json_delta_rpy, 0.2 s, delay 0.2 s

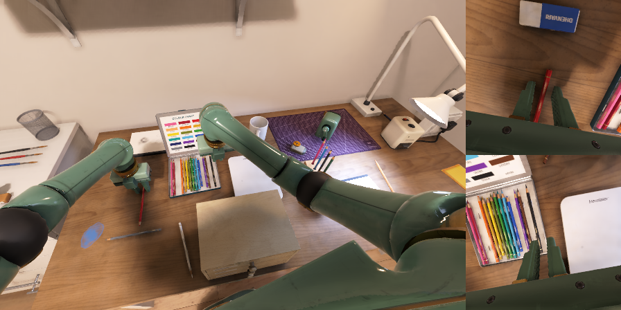R 535 -135 123, 23 -4 -97, -16 -99 0, 12. L 585 147 12, -1 0 -100, -19 -98 0, 26. Base. Head -22 50. Camera 135 -29 626, 59 -24 -77, -38 -93 0

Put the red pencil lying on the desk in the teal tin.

{"left": {"position": {"x": 0.3, "y": 0.1, "z": 0.3}, "rotation": {"roll": 0.0, "pitch": 0.0, "yaw": 0.2}, "grip": 0.01}}
